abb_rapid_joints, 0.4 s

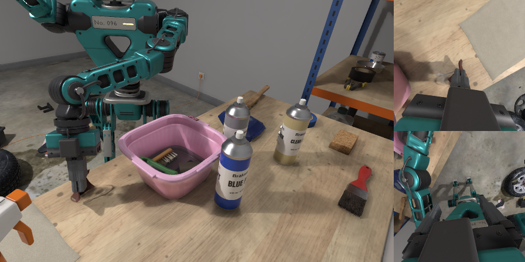R joints 124 6 -66 87 -54 115 -83, 283 22 403, 0 0 -100, 0 -100 0, 94. L joints 82 -5 -81 34 62 -73 47, 668 22 54, 37 4 -93, 11 -99 0, 2. Torso joints 230. Camera 1067 237 463, -84 8 -54, 6 100 6
T_ROB_R: MoveAbsJ [124.2,6.0,-65.6,86.7,-53.8,115.2,-83.3], vmax, fine, tool0;
T_ROB_R: g_MoveTo 94.0;
T_ROB_L: MoveAbsJ [81.9,-4.7,-81.2,34.2,61.7,-73.1,47.2], vmax, fine, tool0;
T_ROB_L: g_MoveTo 2.0;
Set_torso [230.2];

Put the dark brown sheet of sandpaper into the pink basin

T_ROB_R: MoveAbsJ [124.2,5.9,-65.6,86.7,-53.8,115.2,-83.3], vmax, fine, tool0;
T_ROB_L: MoveAbsJ [88.0,2.6,-76.3,42.0,64.8,-84.6,49.1], vmax, fine, tool0;
T_ROB_L: g_MoveTo 0.0;
